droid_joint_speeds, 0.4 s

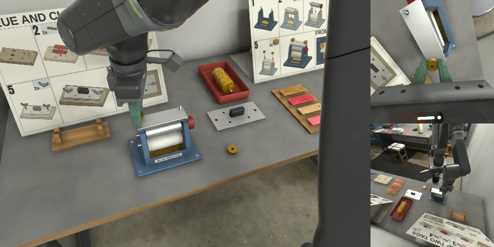R joints -5 38 82 0 60 -43, 582 -11 132, 0 0 -100, -75 66 0, 24. Torso joints 482. Base. Camera 211 187 535, 50 -47 -72, -66 -75 2

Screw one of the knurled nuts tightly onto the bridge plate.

[0.00, -0.01, 0.00, 0.00, 0.00, 1.94, 1.00, 0.000, 0.000, 0.000, 0.000]
